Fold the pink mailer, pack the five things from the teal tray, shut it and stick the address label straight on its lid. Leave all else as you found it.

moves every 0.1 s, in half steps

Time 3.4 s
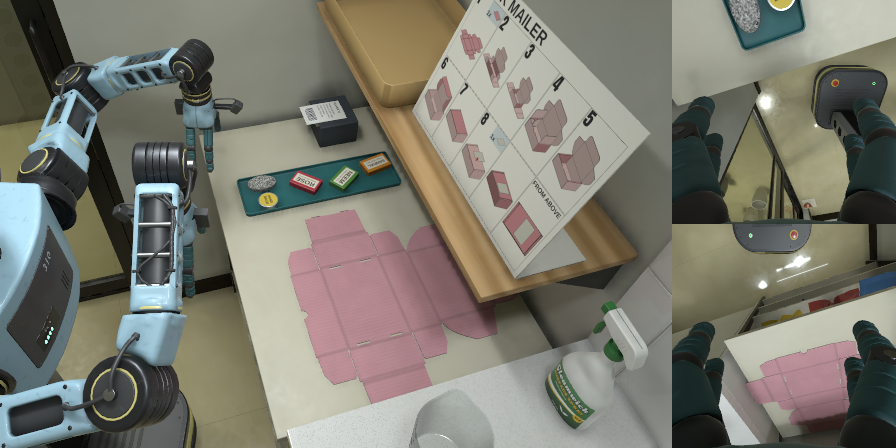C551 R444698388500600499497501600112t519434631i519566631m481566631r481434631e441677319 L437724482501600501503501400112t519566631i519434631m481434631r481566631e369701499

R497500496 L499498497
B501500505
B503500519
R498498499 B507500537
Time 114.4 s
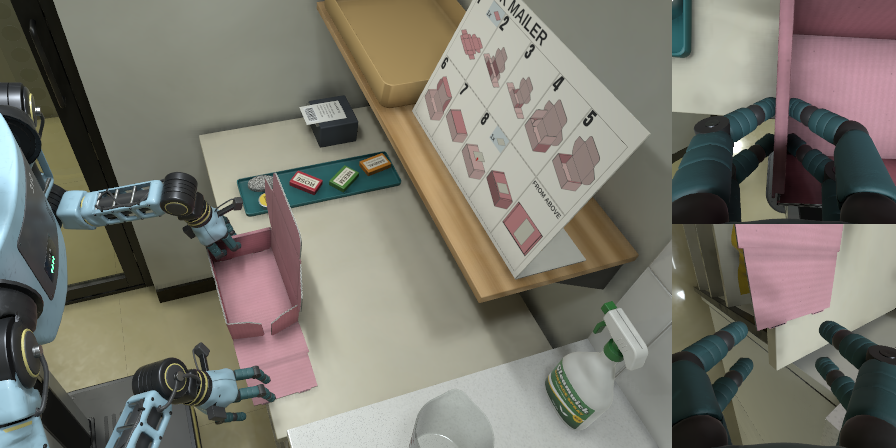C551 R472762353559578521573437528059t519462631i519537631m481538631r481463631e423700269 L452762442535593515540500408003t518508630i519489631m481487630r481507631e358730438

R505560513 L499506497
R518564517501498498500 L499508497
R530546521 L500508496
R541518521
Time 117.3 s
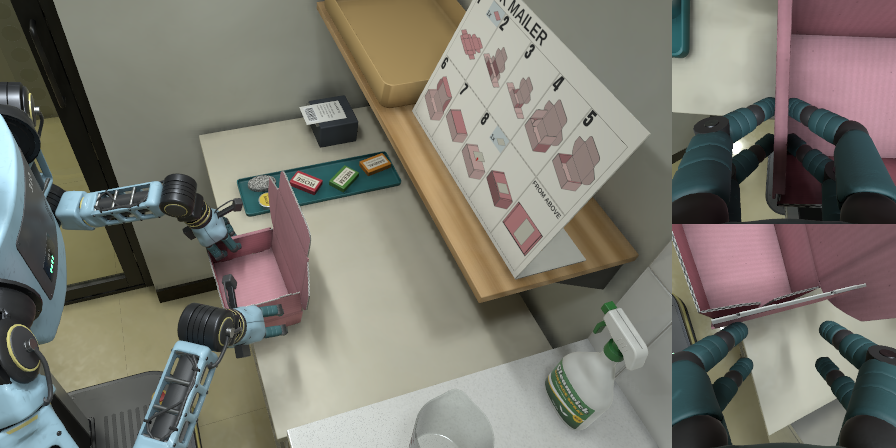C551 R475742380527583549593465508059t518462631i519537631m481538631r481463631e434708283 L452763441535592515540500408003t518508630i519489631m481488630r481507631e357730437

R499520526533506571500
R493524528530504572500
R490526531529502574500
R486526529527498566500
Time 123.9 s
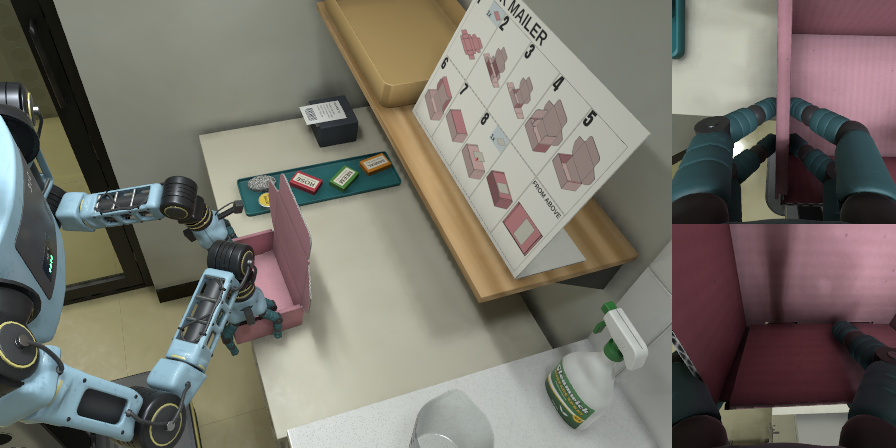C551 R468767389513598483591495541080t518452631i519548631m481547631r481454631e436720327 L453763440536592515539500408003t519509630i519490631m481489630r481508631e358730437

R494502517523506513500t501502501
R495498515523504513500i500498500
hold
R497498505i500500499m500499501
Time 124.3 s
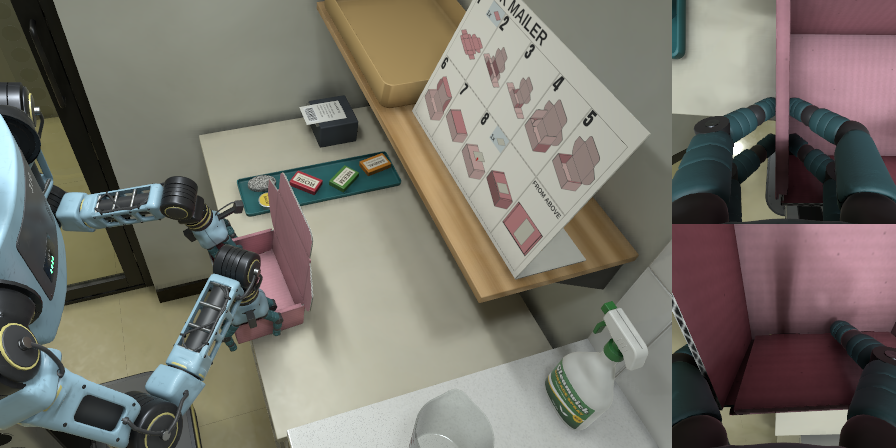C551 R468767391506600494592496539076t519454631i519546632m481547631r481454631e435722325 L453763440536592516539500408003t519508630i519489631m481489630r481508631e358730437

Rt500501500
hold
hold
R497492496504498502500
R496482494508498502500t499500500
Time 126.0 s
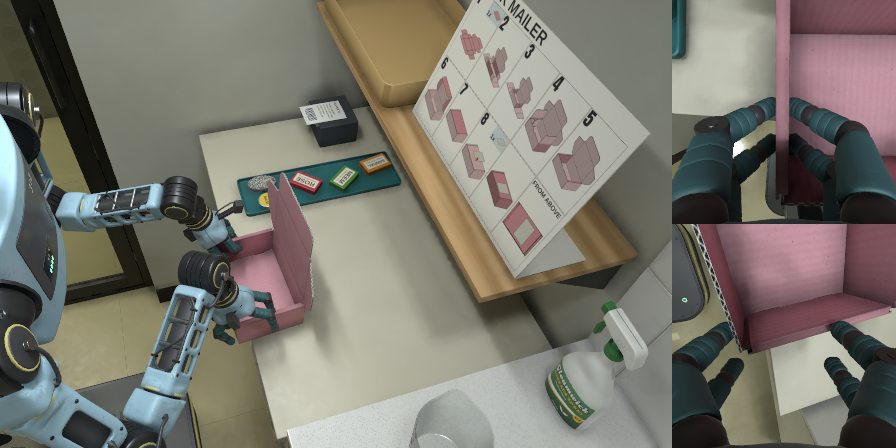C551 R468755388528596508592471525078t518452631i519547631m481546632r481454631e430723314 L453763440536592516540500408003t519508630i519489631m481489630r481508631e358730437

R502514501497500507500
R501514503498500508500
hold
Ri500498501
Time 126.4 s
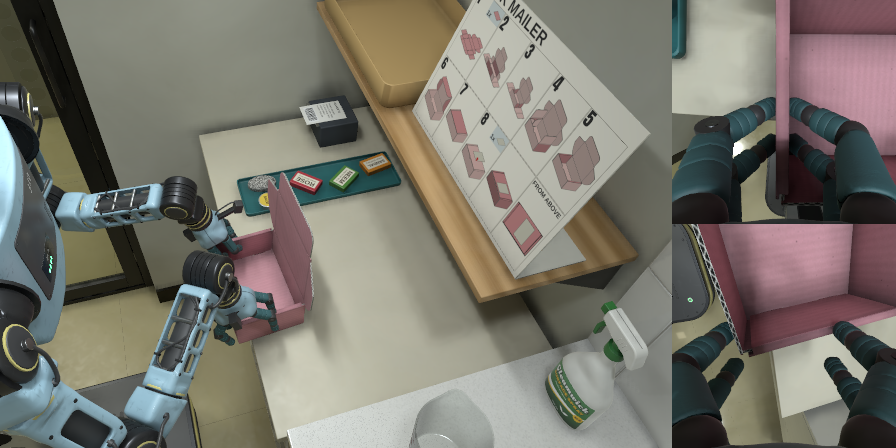C551 R468756388525596507593474525079t518453631i519549630m481546632r481454631e430723315 L453763440536592516540500408003t519508630i519489631m481489630r481508631e358730437

hold
Ri500497502 Li500534477r500468479
Ri500496502
hold
R502504501i500495502
R500488500494500508500e515494509
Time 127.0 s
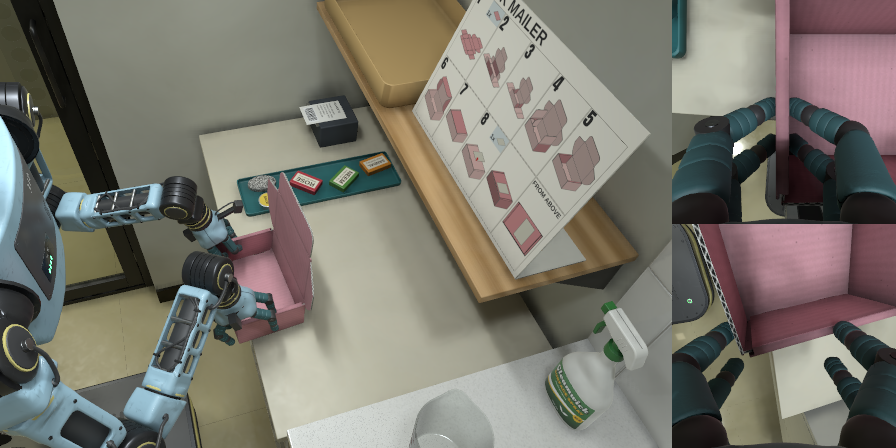C551 R468756388525596508593473525079t518454631i519549631m481546632r481454631e430723315 L453763441536592516540500408003t519508630i519489631m481489630r481508631e358730437

R504472497495498511500i500486501m500490500r500512500
R511456492495496511500t500499500i500488500
R529446481496490509500i500490499m500490499r500512500
R553440467497482507500i500489499m500489499r500511500
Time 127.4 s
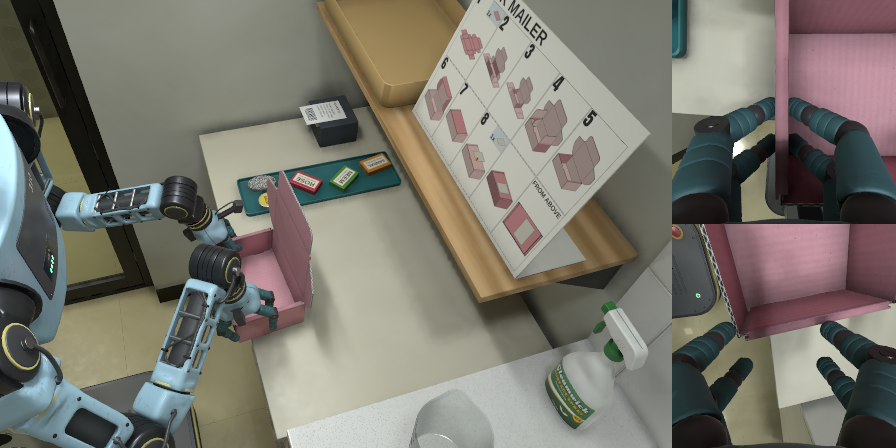C551 R469750387520598506594479528069t518452631i519537631m481538632r481464631e434722316 L453763441536592516540500408003t519508630i519489631m481489630r481508631e358730437

R562442448497480505500i500488500m500488500r500511500 L494508504
R549452428498482504500t500505500i500495499m500495499r500505499 L489508506499504502500
R527466415t500515499i500486497m500485497r500515496e518472424 L482506509
R506478417499494502500t500510500i500497500m500497500r500503500e512468413 L478506514499506502500
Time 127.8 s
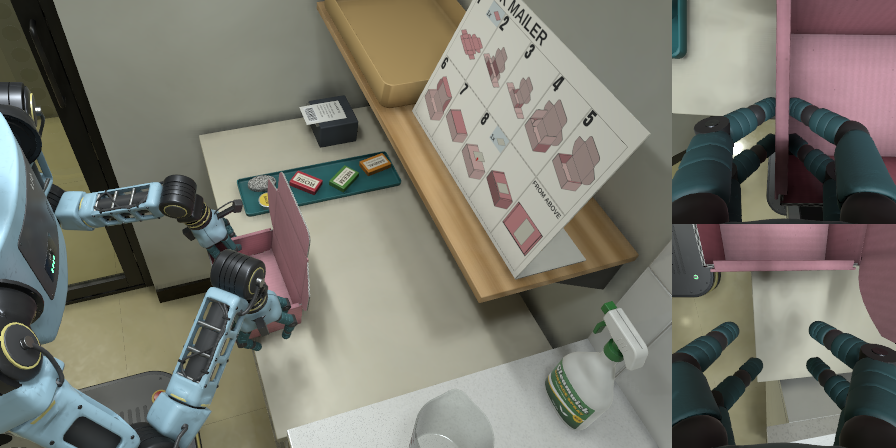C551 R478742376517598507591482538054t518457631i519527630m481528630r481473630e439717308 L452763441536592515538500408003t519508630i519489631m481489630r481508631e356730437

R498488435t500512500e508470426 L475504515502506501500
R496494463i500500501m500500501r500499501e503480455 L477504516502506501500
Rt500511498i500485496m500485496r500514496 L478502514500506500500
Rt500504500i500501500m500501500r500499500 L478502514499506502500
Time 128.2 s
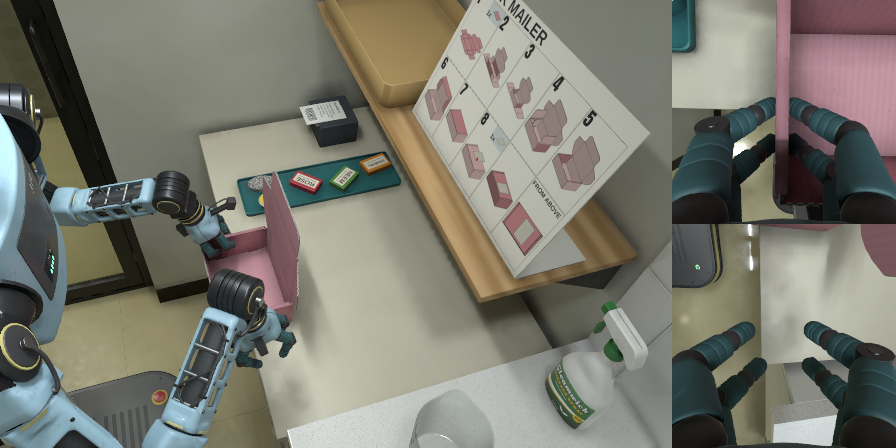C551 R478740367516598507590482539036t518470631i519522630m481522630r481478630e440714299 L448763443536592514535500406003t519508630i519489631m481489630r481508631e353729439

Rt500505501i500503501 L481502511
Rt500502501m500508502
hold
L495502502500500500500
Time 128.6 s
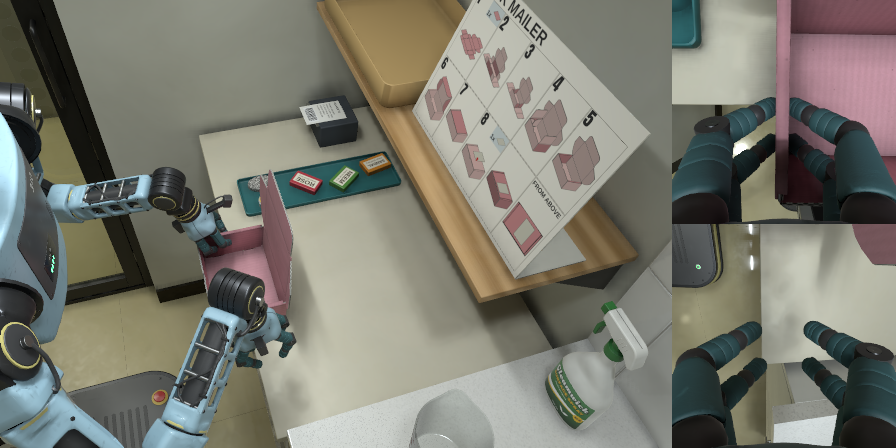C551 R478740367516598507590482539034t518474631i519525631m481525631r481476631e440713299 L446763444536592513533500406003t519508630i519489631m481489630r481508631e351728440

hold
L497502501
Li500535476r500469480 B501500500
B507501500
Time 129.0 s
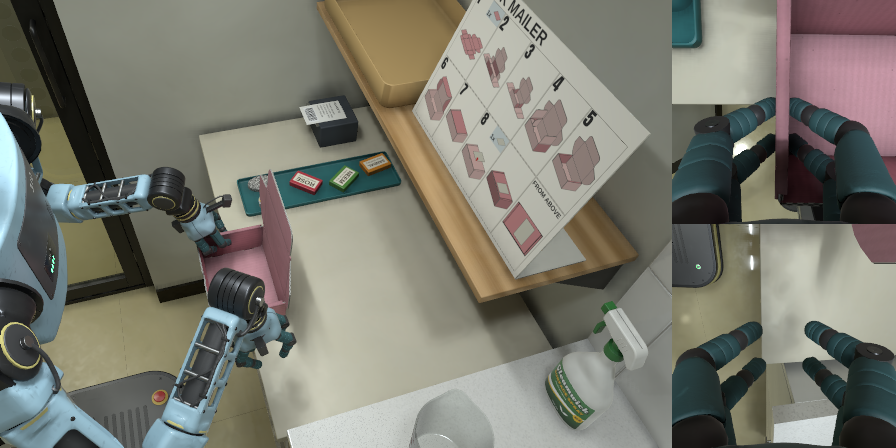C551 R478740367516598507590482539034t518475631i519525631m481525631r481475631e440713299 L446763445536592513533500406003t519508630i519489631m481489630r481508631e350728441

B520502501
B533502501
B543503501
B548504501
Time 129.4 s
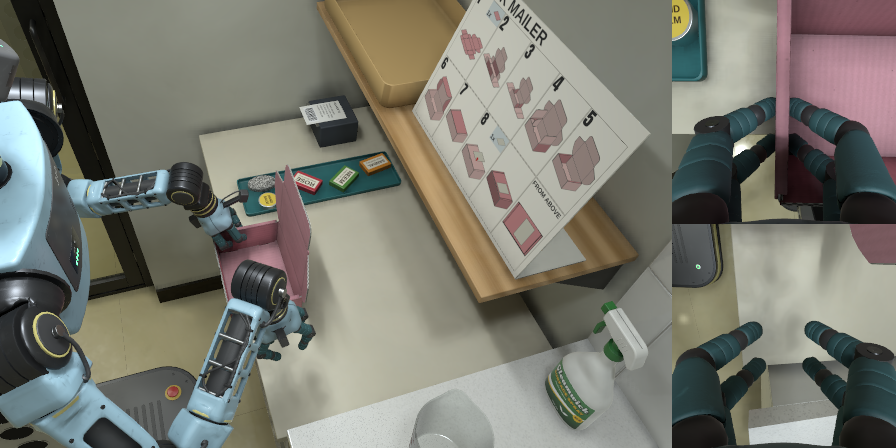C551 R490740372516598507590482539034t518475631i519525631m481525631r481475631e452713304 L457763450536592513533500406003t519508630i519489631m481489630r481508631e362728445

Li500533479r500468479 B548504501
B544503501
B535502501
B523502500
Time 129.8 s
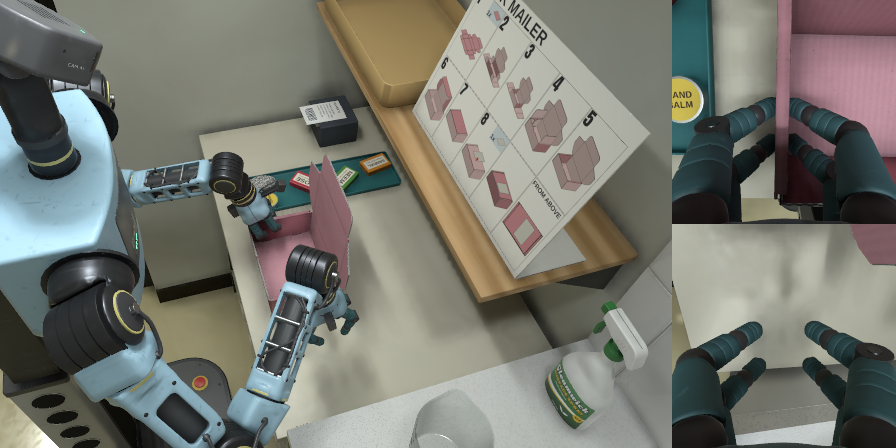C551 R508740381516598507590483539034t518475631i519525631m481525631r481475631e470713311 L475763457536592513534500406003t519508630i519489631m481489630r481508631e379728453

B510501500
hold
hold
hold
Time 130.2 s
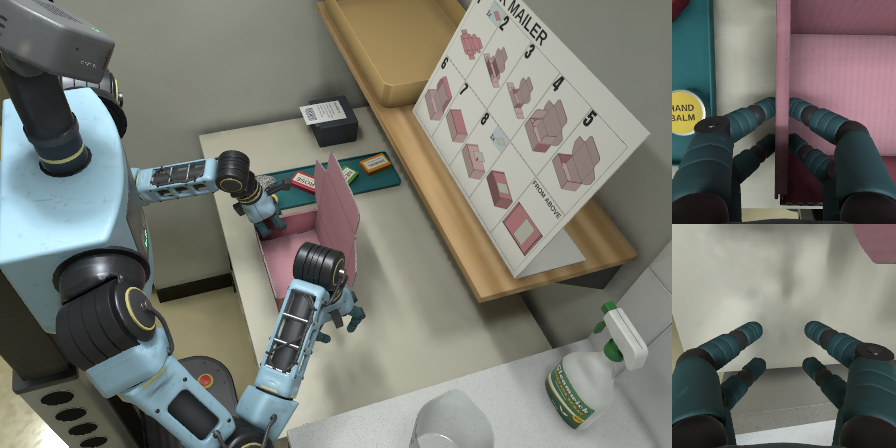C551 R509740381516598507590482539034t518475631i519525631m481525631r481475631e472714312 L477763458536592513534500406003t519508630i519489631m481489630r481508631e381728454

hold
hold
hold
hold
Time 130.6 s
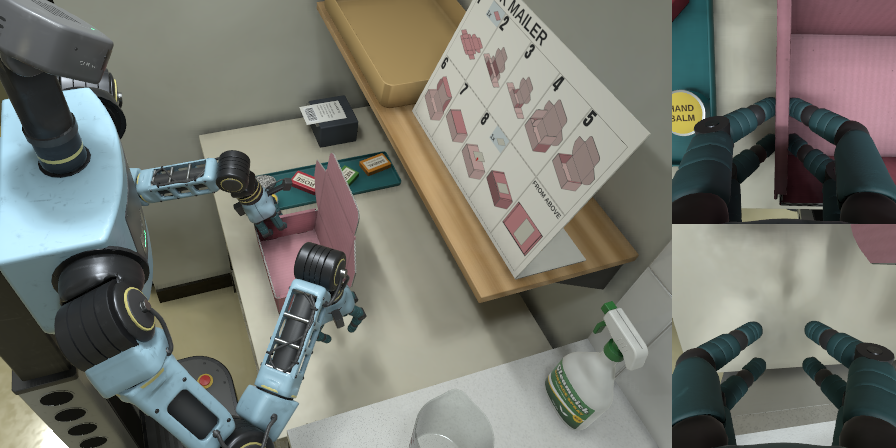C551 R510740381516598507590482539034t518475631i519525631m481525631r481475631e472713312 L477763458536592513534500406003t519508630i519489631m481489630r481508631e382728454

L498500499
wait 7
Lt500479489i500533480m500528483r500470480
Lt500490495i500517492m500514493r500484492
Lt500501500i500499500m500499500r500501500
Lt500502500i500498500m500498500r500502500
Lt500504500i500496500m500496500r500504500
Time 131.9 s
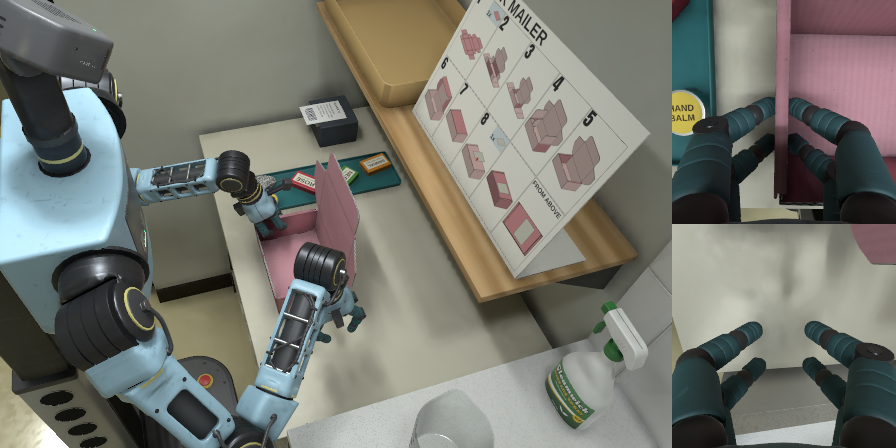C551 R510740381516598507590482539034t518475631i519525631m481525631r481475631e472713312 L477763458536592513534500406007t519510630i519487631m481487630r481510631e382728454

Lt500512500i500489499m500488500r500514499
Lt500517500i500485499m500483500r500518499
Lt500512501i500489500m500489501r500513500
Li500495500m500496500
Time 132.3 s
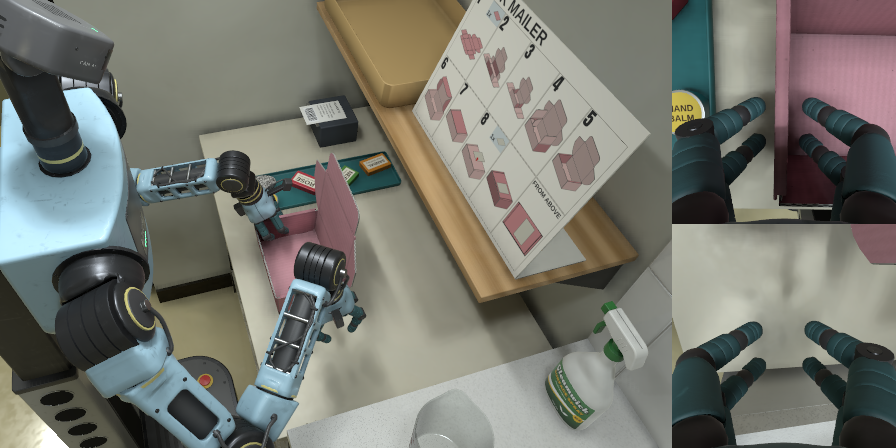C551 R510740381516598507590482539034t518475631i519525631m481525631r481475631e472713312 L477763458536592513534500406033t519525630i519475631m481473630r481524630e382728454

Lm500501501
hold
L500492500
L504480502
L509458504500504500500
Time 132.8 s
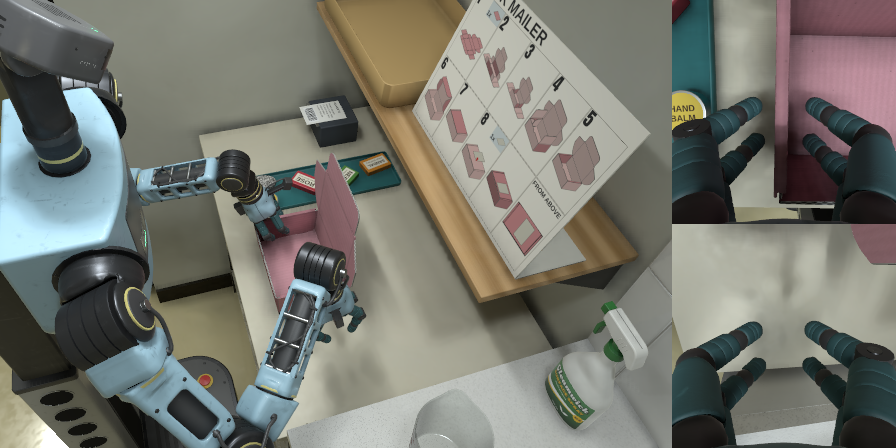C551 R510740381516598507590482539034t518475631i519525631m481525631r481475631e472713312 L477762458536592513534500406035t519526631i519474631m481474631r481526631e382728454

L516432508499508502500t500501500i500499500m500499500r500501500
L512422512499526506500t500513500i500487500m500487500r500513500
L503426517501546512500
L491448529501566516500t500511500
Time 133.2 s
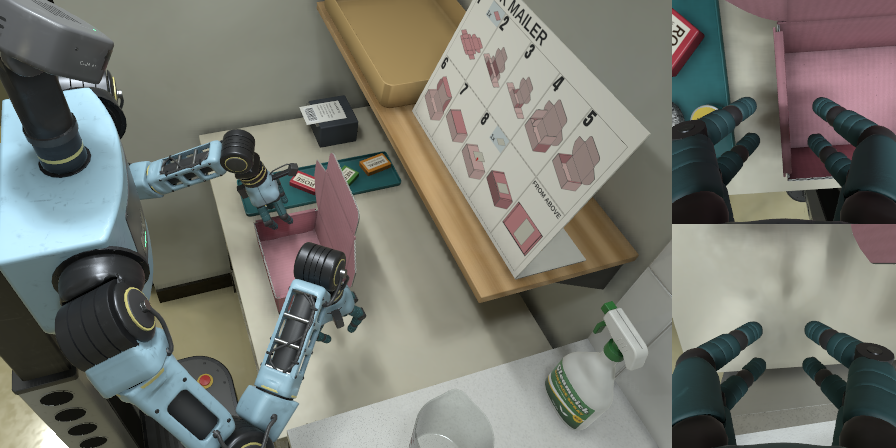C551 R510740381516598507590482539034t518475631i519525631m481525631r481475631e472713312 L479750460535593509522501402052t519534631i519466631m481467632r481533631e389729457

L482470542501580521500r500506500
L479490554501586522500e521476587
L479504559502588523500e512464605
L479512559506588520500e505444626
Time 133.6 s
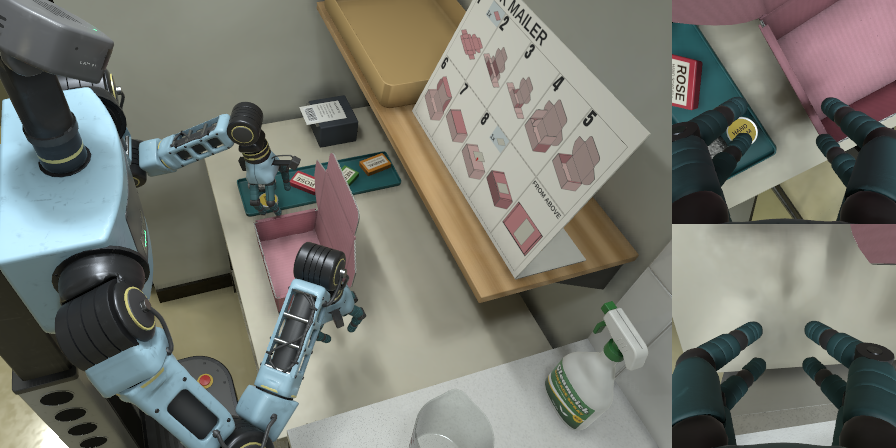C551 R510740381516598507590482539034t518475631i519525631m481525631r481475631e472713312 L476747466524597495474502404061t519539631i519461631m481462631r481539631e393726471

L479516559509588518500e500426637
L478518560512586517500e499422619
L476520560515586516500e502432589
L477522558515586516500
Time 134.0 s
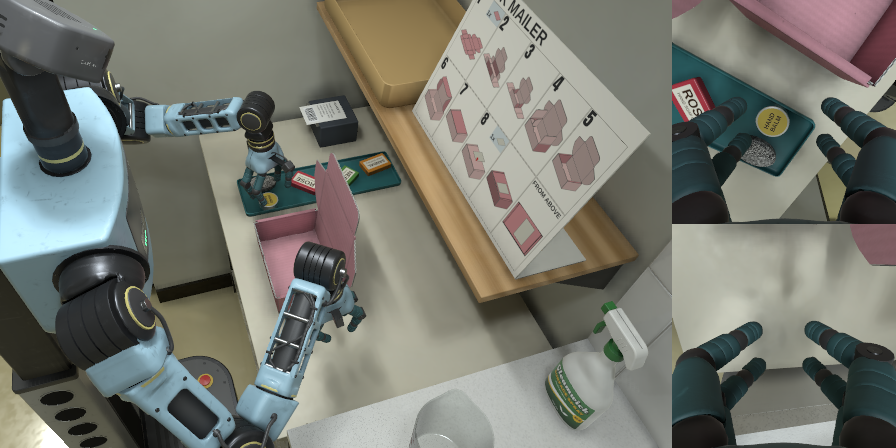C551 R510740381516598507590482539034t518475631i519525631m481525631r481475631e472713312 L472751476510599494429503430061t519539631i519461631m481462631r481539631e393714491

L479522554516586514500
L484516543512570512500
L490508526507542508500
hold
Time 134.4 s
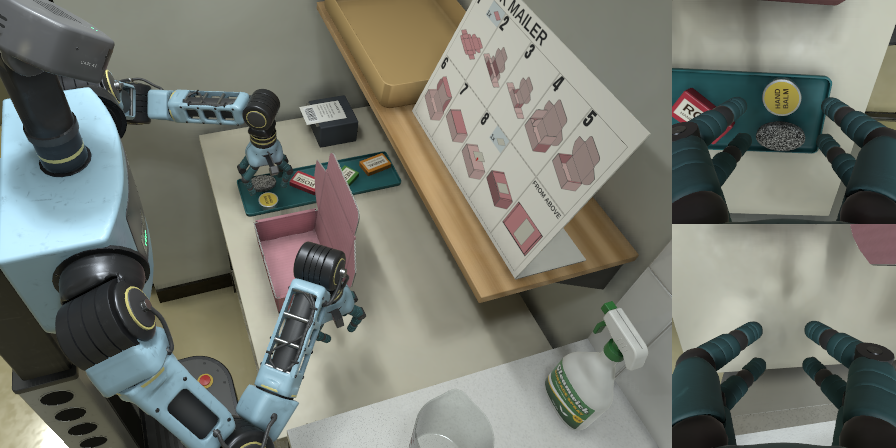C551 R510740381516598507590482539034t518475631i519525631m481525631r481475631e472714312 L468754484501600498406500465061t519539631i519461631m481462631r481539631e393708498

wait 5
L499498497
hold
hold
hold
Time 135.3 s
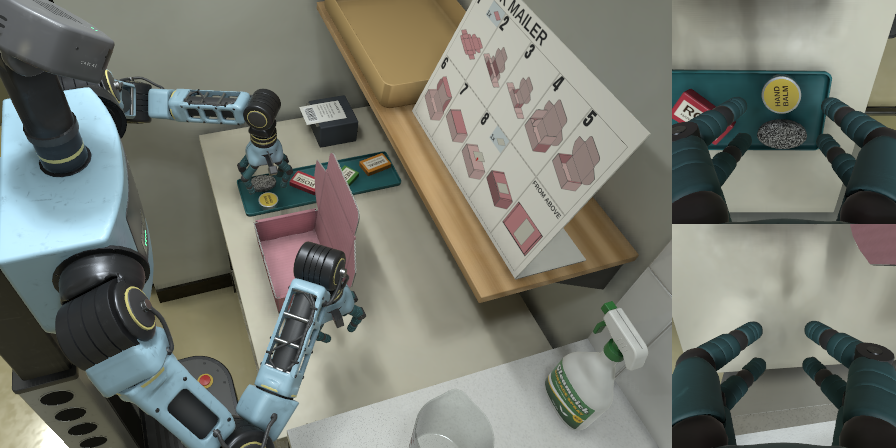C551 R510740381516598507590482539034t518475631i519525631m481525631r481475631e472714312 L468754484500600499406500467061t519539631i519461631m481462631r481539631e394707498

L502540501
L505576503
L504586502
L502566501501500498500
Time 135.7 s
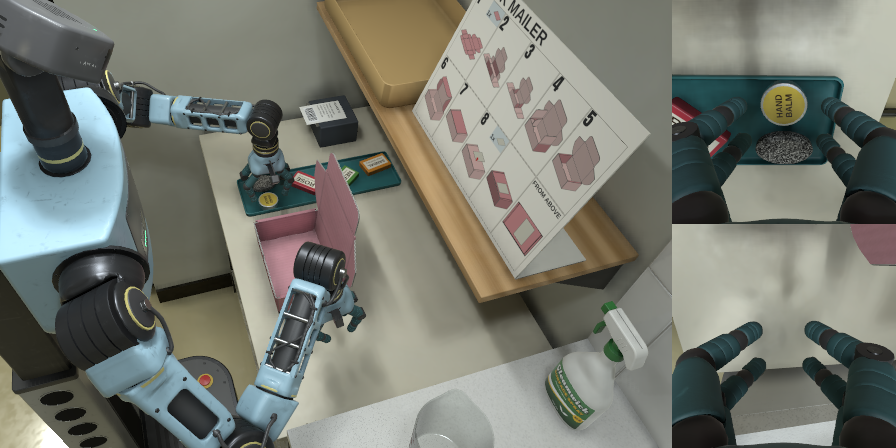C551 R510740381516598507590482539034t518475631i519525631m481525631r481475631e472714312 L469764485500600499406500467061t519539631i519461631m481462631r481539631e394710496

L500544500
L498530499
L496518498
hold
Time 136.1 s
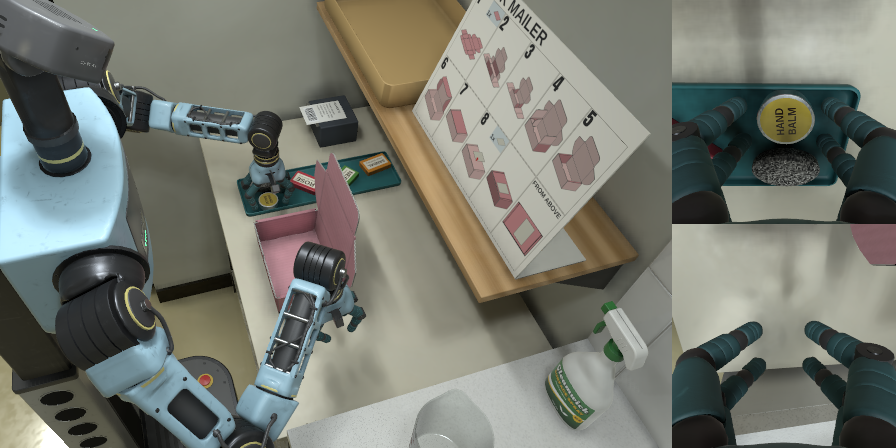C551 R510740381516598507590482539034t518475631i519525631m481525631r481475631e472714312 L469770485501600499406500467061t519539631i519461631m481462631r481539631e393711495

hold
Lt500494500i500506500m500506500r500494500
Lt500488500i500512500m500512500r500488500
Lt500488500i500512500r500488500
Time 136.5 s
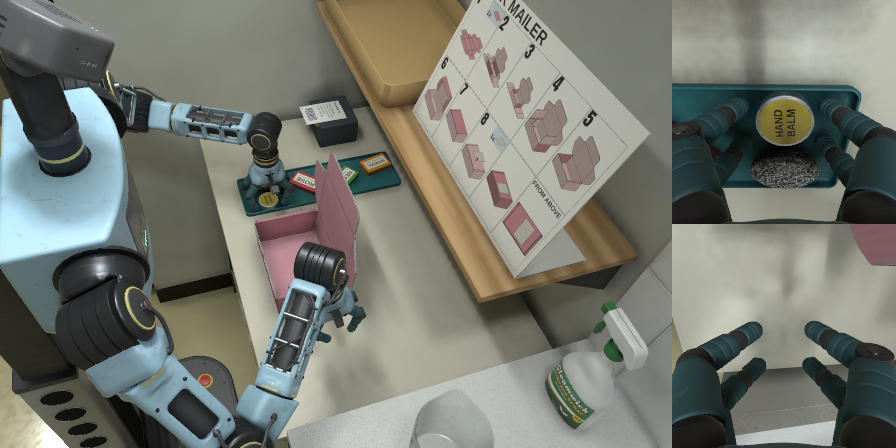C551 R510740381516598507590482539034t518475631i519525631m481525631r481475631e472714312 L469770485501600499406501467052t519534631i519465631m481466631r481535631e393711495

Lt500488500i500512500m500512500r500488500
Lt500487500i500512500m500513500r500488500
Lt500492500i500512500m500511500r500488500
Lt500496498i500506498m500507497r500495498
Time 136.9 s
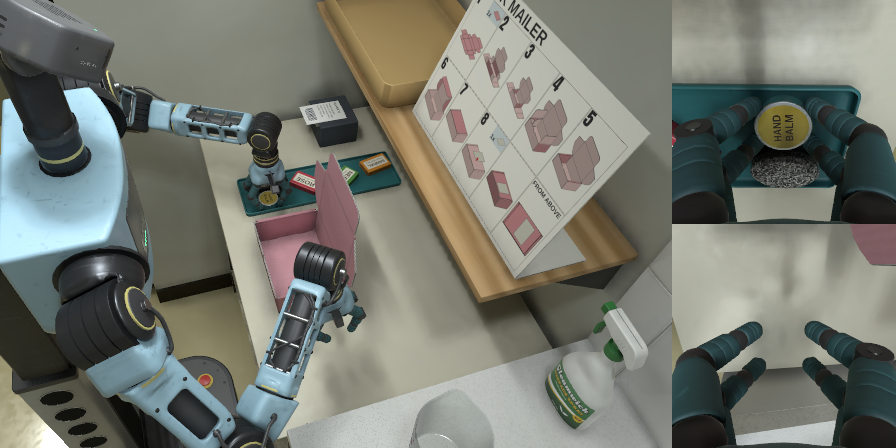C551 R510740381516598507590482539034t518475631i519525631m481525631r481475631e472714312 L469770485501600499406501467033t519524632i519474632m481475632r481524632e393711495

Lt500491496i500514495m500514494r500488495
Lt500486494i500521492m500522491r500481492
Lt500489496i500515495m500516495r500486495
Lt499490497
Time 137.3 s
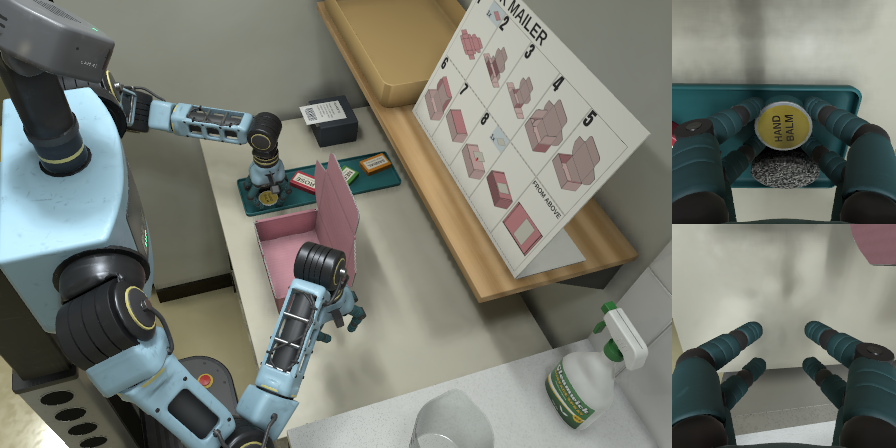C551 R510740381516598507590482539034t518475631i519525631m481525631r481475631e472714312 L469770485501600499406501467030t520523631i519477631m481476631r481522630e393711495

Lm500515495r500489497
hold
hold
L498484499
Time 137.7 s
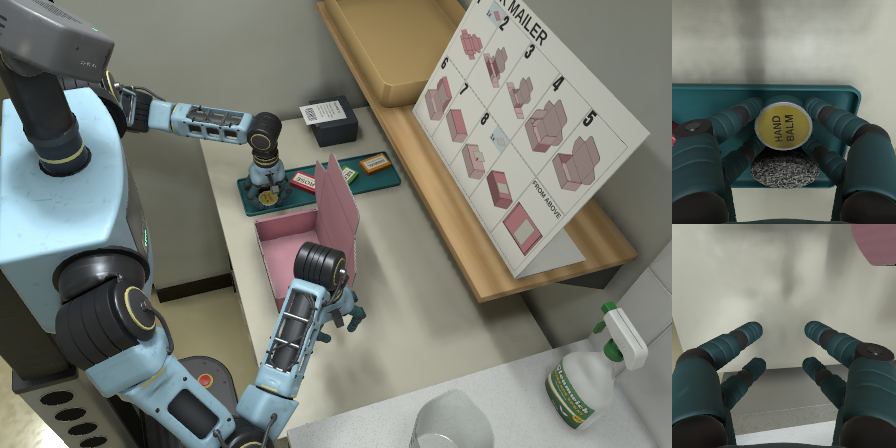C551 R510740381516598507590482539034t518475631i519525631m481525631r481475631e472714312 L469770485501600499406501467031t519523631i519476630m481476631r481523630e393711495

L498466499
L498428499500492500500
L498398495500480500500
L504386478500458500500i500515495m500516495r500486496e524488511
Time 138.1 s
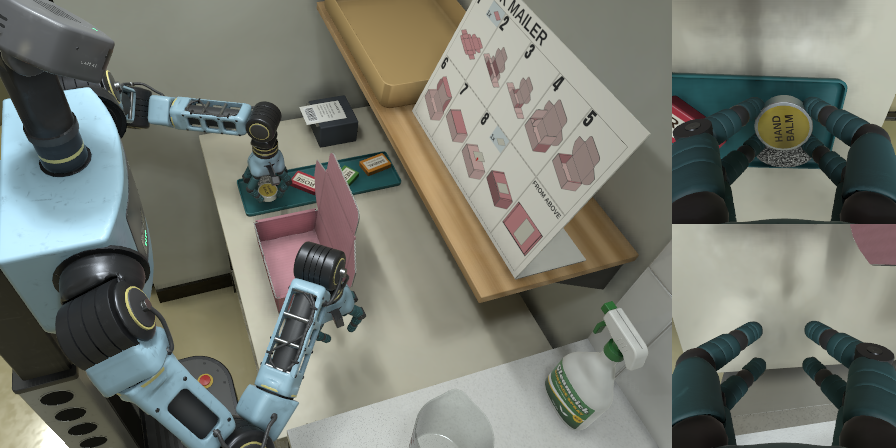C551 R510740381516598507590482539034t518475631i519525631m481525631r481475631e472714312 L469761485501600499407501463031t519523631i519476630m481476631r481523630e393709497

L510396451500438500500t499488497i500518495m500518494r500484495e539488512
L518418424499424502500t499487496i500520494m500521493r500482494e557490507
L521442404499416502500t499486495i500521492m500522492r500481493e568492501
L525462390499414502500e575498491
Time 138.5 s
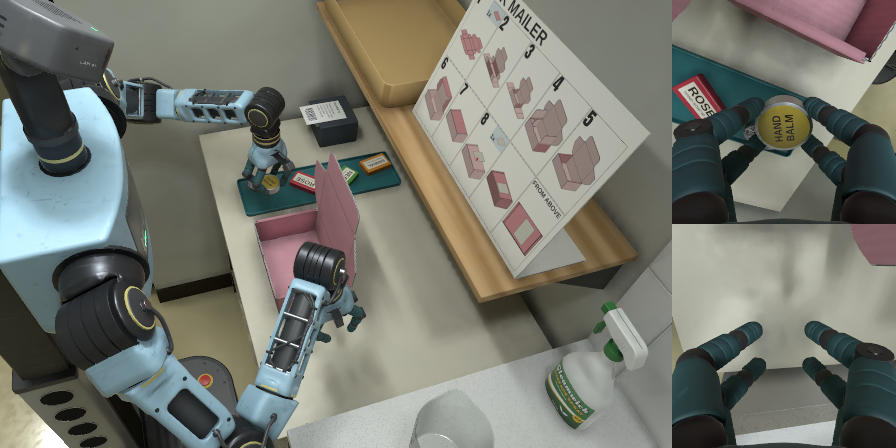C551 R510740381516598507590482539034t518475631i519525631m481525631r481475631e472714312 L472746474502600500429501429031t519523631i519476631m481477631r481523630e401707498

L527476382499414502500e581500483
L527486378500414500500e584502476
L527494378500414500500e585500469
L527506378498414499500e580502462
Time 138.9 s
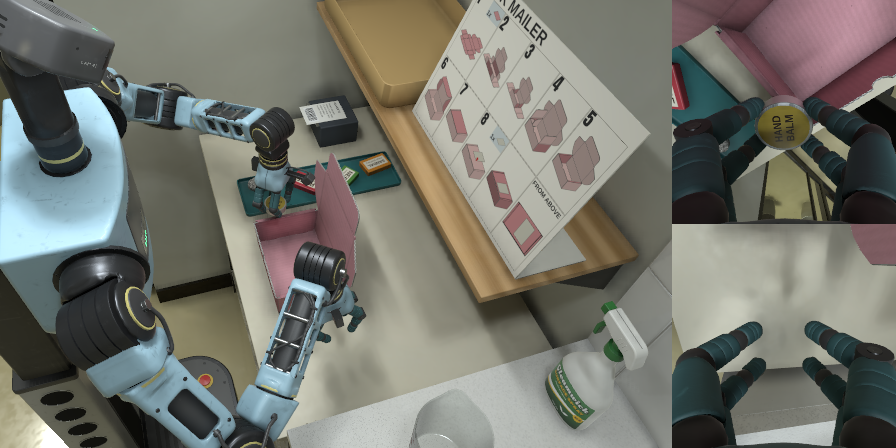C551 R510740381516598507590482539034t518475631i519525631m481525631r481475631e472714312 L478743455501600501472501404030t519523630i519476630m481477631r481523630e415708494

L526518384498414499500e569516446
L524542397498418499500e549532434
L521568413498426499500e526542430
L514600438498446499500e502540444
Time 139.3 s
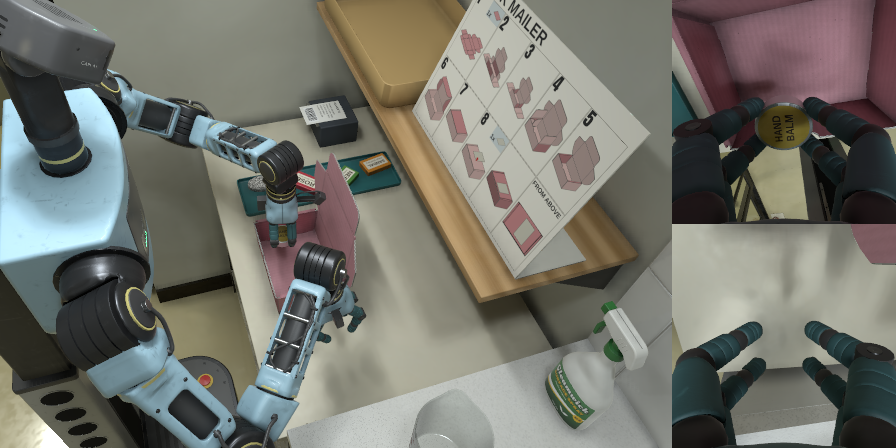C551 R510740381516598507590482539034t518475631i519525631m481525631r481475631e472714312 L483749437500600501520501402030t519523630i519476630m481477631r481523630e424712484

L509616462499468497500e487532461
L501604483
L501578494
L498550499
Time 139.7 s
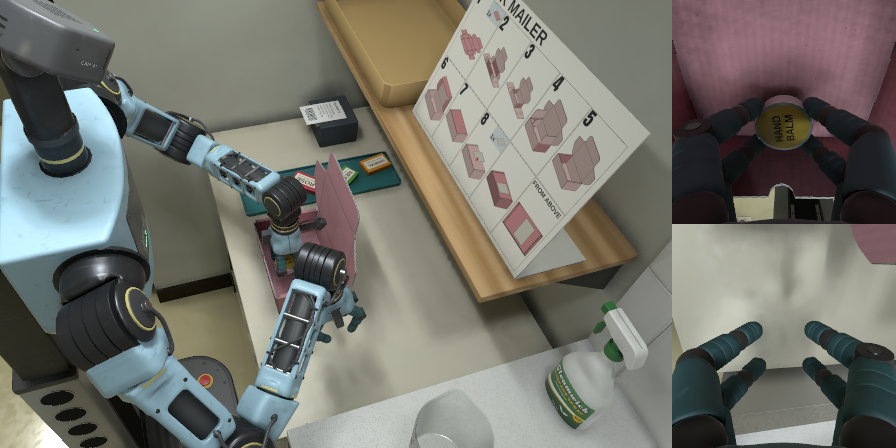C551 R510740381516598507590482539034t518475631i519525631m481525631r481475631e472714312 L484766433500600501533501406030t519523630i519476630m481477631r481522630e423716479

L498534499
hold
L498508499t499491498i501514496m501514495r501488496
L497502501i501514496m501515495r501488497
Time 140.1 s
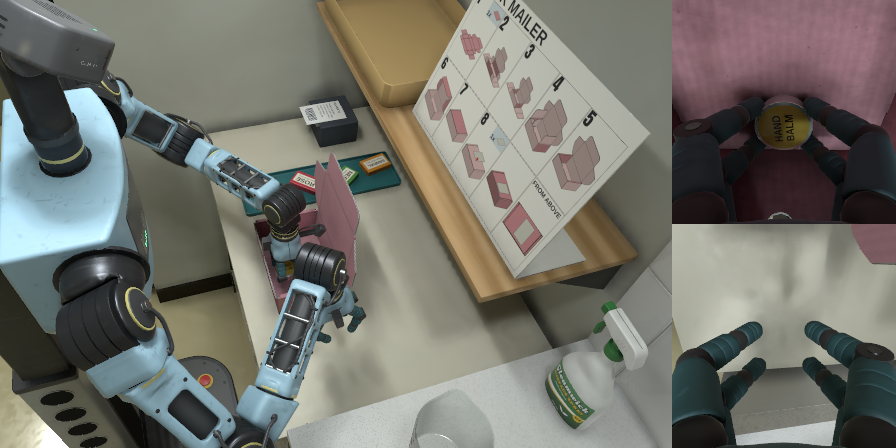C551 R510740381516598507590482539034t518475631i519525631m481525631r481475631e472714312 L484770433501600501533500406031t519523630i519476630m481477631r481523630e422717479

Li501514496m501515495r501488497
Li501514496m501514496r501488497
Li501514496m501514495r501487496
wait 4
Lt499495499i501507498m501507498r501494498
Lt501500500i500501500m500500501r500501500
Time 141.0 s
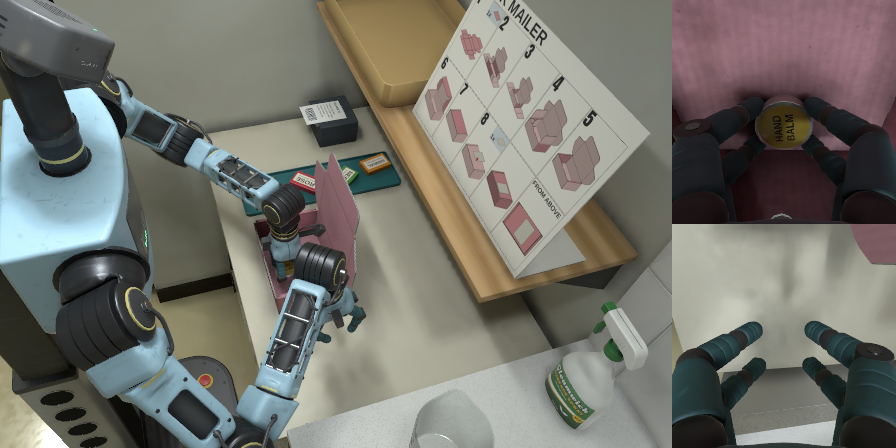C551 R510740381516598507590482539034t518475631i519525631m481525631r481475631e472714312 L484771433501600501533500406032t519524631i519476630m481476631r481523630e421717479

Lt500502500i500498500m500498500r500502500
Lt500504500i500496500m500496500r500504500
Lt499508500i500492500m500492500r500508500
Lt499509500i500491500m500491500r500509500
